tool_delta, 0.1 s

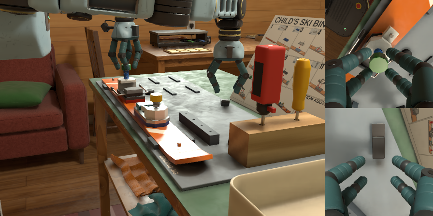R 183 245 974, 0 100 0, 99 0 -12, 38, tips 19 -27 131, 19 27 131, -19 27 131, -19 -27 131. L -114 203 1097, 0 100 0, 54 0 84, 20, tips 19 18 131, 19 -18 131, -19 -18 131, -19 18 131. Base. Camera 1140, 0 30 95, 100 0 0

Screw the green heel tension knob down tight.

Ri500500500m500500500r500501500 L500500500499500422491t500495500i500505500m500505500r500496500 B500500500
